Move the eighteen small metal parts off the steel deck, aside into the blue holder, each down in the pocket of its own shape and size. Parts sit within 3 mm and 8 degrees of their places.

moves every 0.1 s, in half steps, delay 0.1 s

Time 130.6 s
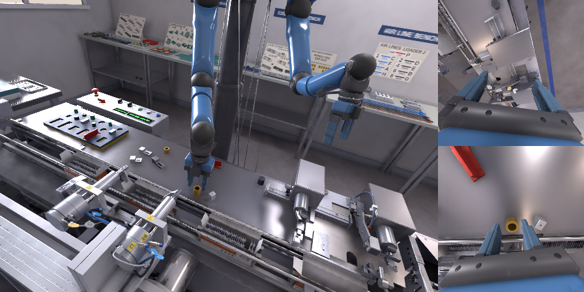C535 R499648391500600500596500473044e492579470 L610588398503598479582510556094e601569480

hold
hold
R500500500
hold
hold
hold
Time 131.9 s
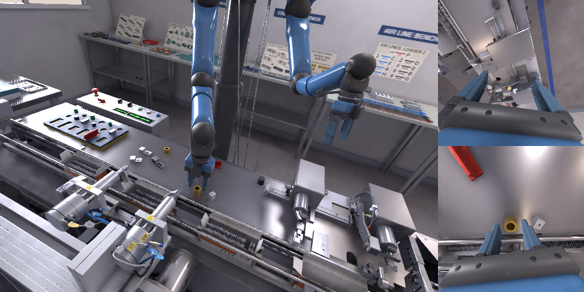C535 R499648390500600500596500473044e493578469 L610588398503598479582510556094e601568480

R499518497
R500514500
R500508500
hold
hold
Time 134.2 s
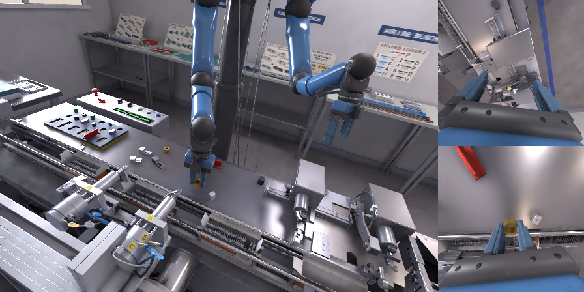C535 R499643390500600500596500473028e492578470 L610588398503598479582510556094e601568480

hold
hold
hold
hold
R482492516
R459486532
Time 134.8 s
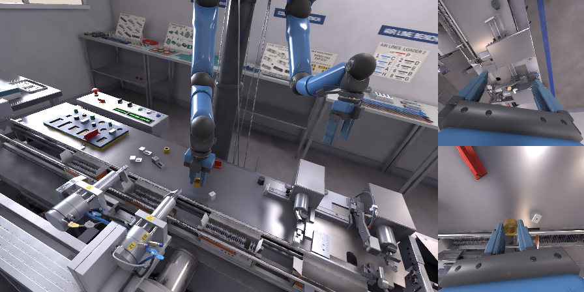C535 R499643390500600500596500473028e492578469 L610588398503598479582510556094e601568480

R437484546
R422482555
R415484562500498500500
R413488566499496502500
R414492564
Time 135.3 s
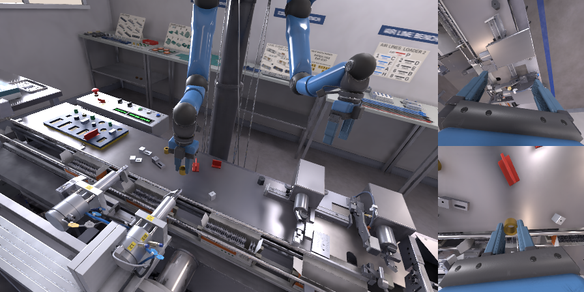C535 R481638402501600499597499474028e486586483 L610588398503598479582510556094e601568480

R416494561499498502500
R417496561499498502500
R419498562498498504500
R417500563498498504500
R413500566500496504500
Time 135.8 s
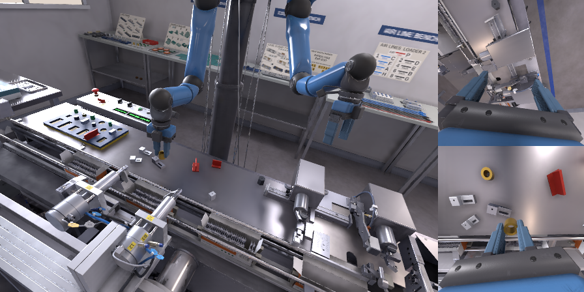C535 R458637420499600497597500476028e481591497 L610588398502598479582510556094e601568480

R414500564
R415500562501498503500
R415498562500498504500
R416498561500498504500
R415500562500498504500
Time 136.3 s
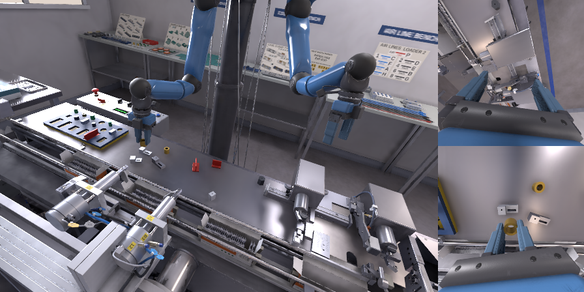C535 R435637437497600497598502479028e478593506 L610588398503598479582510556094e601568480

R414502564502498505500
R415500562502496505500
R417498563
R416498565503498503500
R413498566503498503500
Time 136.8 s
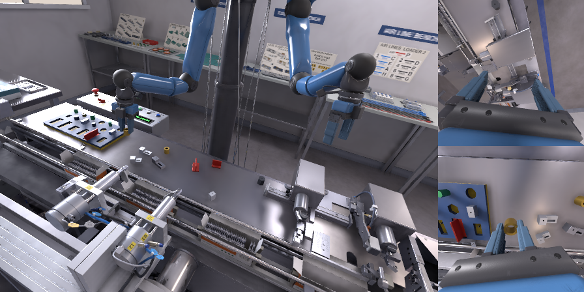C535 R412637455494600497598505482028e474593509 L610588398503598479582510556094e601569480

R414498564503498503500
R415498562505498504500
R415500562505498504500
R415502562503498503500
R416508561503498503500
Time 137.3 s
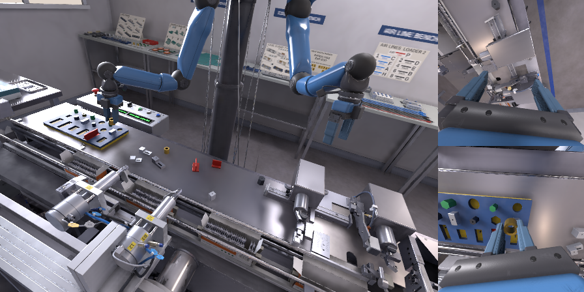C535 R389637473492600499598508484028e464591509 L610588398503598479582510556094e601569480

R420516556
R438524544
R458530529
R479524512
R494514504
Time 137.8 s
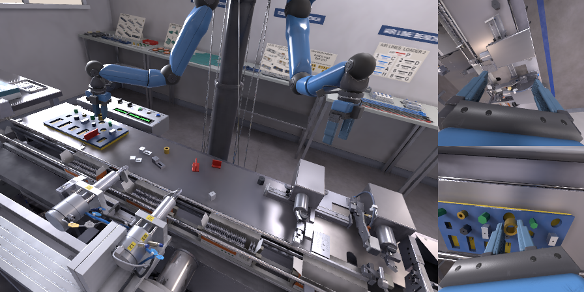C535 R370642486491600501598509485028e452587510 L610587398503598479582510556094e601569480

R500508500
R503506499
R500504500
hold
R500498500
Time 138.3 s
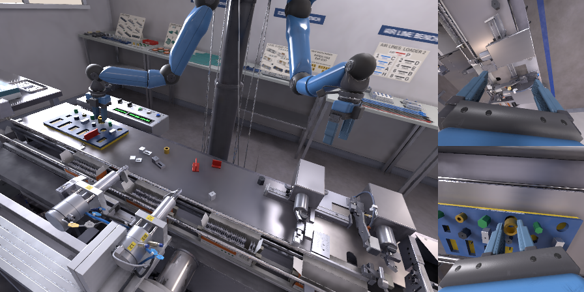C535 R370645487490600501598510485028e452586510 L610588398503598479582510556094e601569480

hold
R500500500
R499504502
R501510503502498501500
R504508502
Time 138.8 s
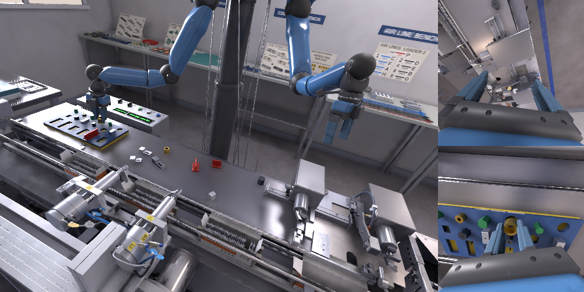C535 R369646487490600501598510485028e452586510 L610588398503598479582510556094e601569480

R504506500500500500500
R500510500498500490500
R499516502496500480500
R499510502497500483500
R499502502
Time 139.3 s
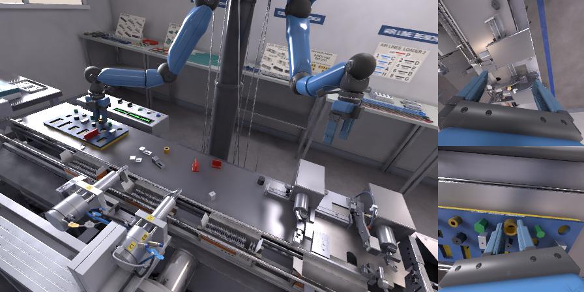C535 R370649487497600500599503486028e448585510 L610588398503598479582510556094e601568480

hold
hold
R500500500500500500514
R500500500500500500511
hold
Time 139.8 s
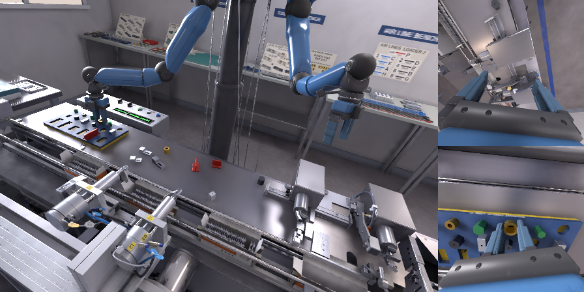C535 R370649487500600499599500486028e446584510 L610588398503598479582510556094e601569480

hold
hold
hold
R500488500
R499468502
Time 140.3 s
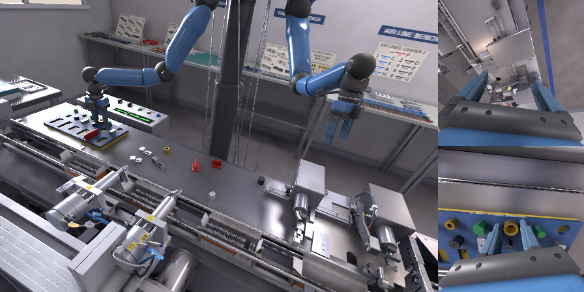C535 R370649487500600499599500486039e446584510 L610588398503598479582510556094e601569480

R513458495
R538460484
R566472471500498500500
R588486461500496500500
R599496457501496498500
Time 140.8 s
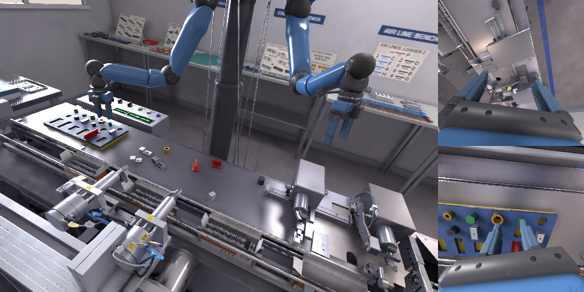C535 R380640483499600499599501486039e453587510 L610587398503598479582510556094e601568480

R602498458501494498500
R602498458500494500500
R603502457500494500500
R603504452499494497500
R601504451499496497500
